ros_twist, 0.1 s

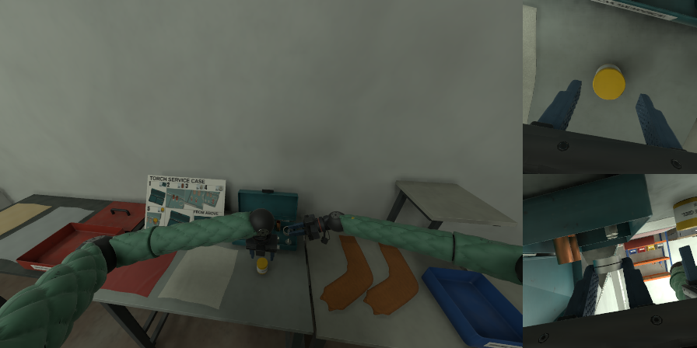R 727 -172 84, 14 92 -37, -99 15 0, 29. L 596 -30 93, 11 -2 -99, -18 -98 0, 65. Camera 155 -8 717, 87 -4 -49, -5 -100 0

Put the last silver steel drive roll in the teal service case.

right_twist: {linear: {x: -0.023, y: 0.023, z: -0.006}, angular: {x: 0.00, y: 0.00, z: 0.14}}
right_gripper: {position: 0.000}
left_twist: {linear: {x: 0.000, y: 0.000, z: 0.000}, angular: {x: 0.00, y: 0.00, z: 0.00}}
left_gripper: {position: 0.065}
